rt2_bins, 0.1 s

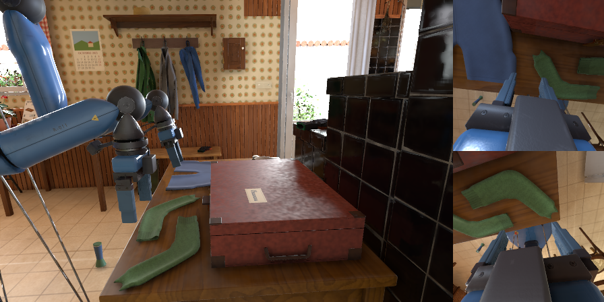R 456 -64 137, 0 0 -100, 0 -100 0, 94. L 476 296 134, 24 2 -97, 2 -100 -1, 50. Base. Camera 662 -579 388, -1 97 -24, 100 0 -2

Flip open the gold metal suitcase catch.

0 128 128 128 128 128 128 0 134 114 124 128 116 129 120 128 128 128
